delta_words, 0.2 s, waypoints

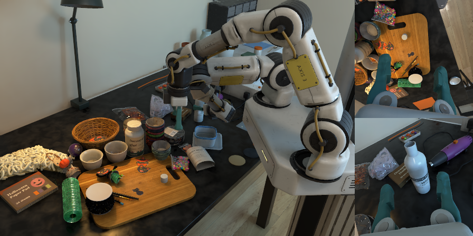R 150 727 1319, -35 34 87, 93 0 38, 72. L 22 540 892, 0 100 0, 8 0 -100, 72. Camera 1598, 2 52 86, 100 -4 0

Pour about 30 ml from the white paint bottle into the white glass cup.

R right 0 tipaway 0 L right 0 tipaway 0
